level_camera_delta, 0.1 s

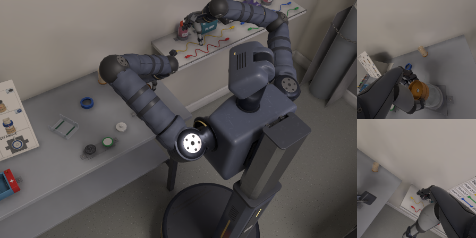R 134 931 1189, 0 100 0, -58 0 82, 96, tips 15 -12 123, 21 106 124, 4 106 125, -13 107 122, -28 104 102. L -55 1123 1044, 0 100 0, 94 0 -34, 47, tips 16 -18 124, 21 -80 126, 4 -80 125, -12 -76 121, -28 -79 109. Base. Camera 2063, 6 78 62, 100 -8 0

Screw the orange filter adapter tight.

R500500500t500500500 L498501499500544499484t501478495i499514497m500509498r500501500l500502500 B500500500
